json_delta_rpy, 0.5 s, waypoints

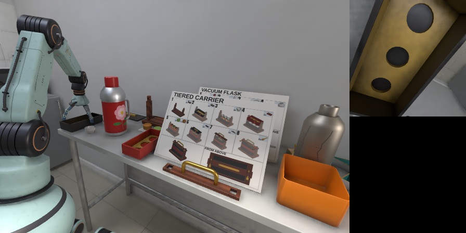R 407 222 896, 2 10 -100, 20 97 10, 142, tips 0 -93 140, 80 46 140, -79 45 141. Base. Camera -342 -585 1238, 91 25 -32, 27 -96 3

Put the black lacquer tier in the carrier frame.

{"arm": {"position": {"x": 0.2, "y": -0.1, "z": -5.0}, "rotation": {"roll": 0.0, "pitch": -0.1, "yaw": 0.0}, "thumb": {"thumb_x": 0.0, "thumb_y": 4.5, "thumb_z": 3.5}, "index": {"index_x": -4.2, "index_y": -2.7, "index_z": 3.8}, "middle": {"middle_x": 4.3, "middle_y": -2.1, "middle_z": 3.3}}}
